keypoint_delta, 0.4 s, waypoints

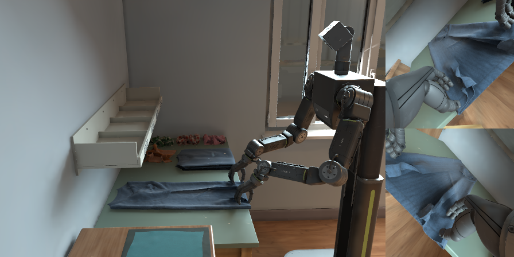R 221 833 1642, 0 100 0, -99 0 -14, 31, tips 13 18 105, 18 61 106, 3 61 105, -10 62 102, -23 63 92. L 226 833 1435, 0 100 0, 100 0 -8, 32, tips 13 -17 105, 18 -62 105, 3 -62 106, -10 -62 102, -23 -63 92. Base. Camera 867, -1 31 95, 100 2 0

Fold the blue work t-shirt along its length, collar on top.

R496509508504499499495499501t500500500i500499500m501499500r500500500l500500500 L496507506495501500503501498t500500500i500500501m500501500r500500500l500500500 B500500500
